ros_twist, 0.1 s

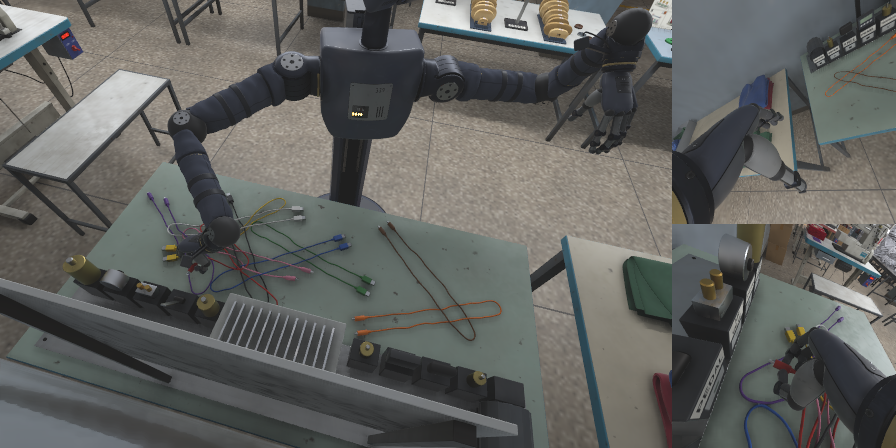R 526 -508 33, 22 -14 -97, -53 -85 0, 2, tips 18 34 106, 19 56 107, 7 45 63, -10 43 56, -22 42 51. L 354 497 376, 0 0 -100, -100 0 0, 96, tips 15 12 123, 21 -106 124, 4 -106 125, -13 -107 122, -28 -104 102. Base. Camera 954 -179 862, -57 8 -82, 6 100 5

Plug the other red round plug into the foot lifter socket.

right_twist: {linear: {x: -0.001, y: -0.030, z: 0.004}, angular: {x: 0.00, y: 0.00, z: 0.00}}
right_gripper: {position: 0.000}
right_thumb: {thumb_x: 0.000, thumb_y: 0.000, thumb_z: 0.000}
right_index: {index_x: 0.000, index_y: 0.000, index_z: 0.000}
right_middle: {middle_x: 0.000, middle_y: 0.000, middle_z: 0.000}
right_ring: {ring_x: 0.000, ring_y: 0.000, ring_z: 0.000}
right_little: {little_x: 0.000, little_y: 0.000, little_z: 0.000}
left_twist: {linear: {x: 0.000, y: 0.000, z: 0.000}, angular: {x: 0.00, y: 0.00, z: 0.00}}
left_gripper: {position: 0.096}
left_thumb: {thumb_x: 0.000, thumb_y: 0.000, thumb_z: 0.000}
left_index: {index_x: 0.000, index_y: 0.000, index_z: 0.000}
left_middle: {middle_x: 0.000, middle_y: 0.000, middle_z: 0.000}
left_ring: {ring_x: 0.000, ring_y: 0.000, ring_z: 0.000}
left_little: {little_x: 0.000, little_y: 0.000, little_z: 0.000}
cmd_vel: {linear: {x: 0.000, y: 0.000}, angular: {z: 0.00}}
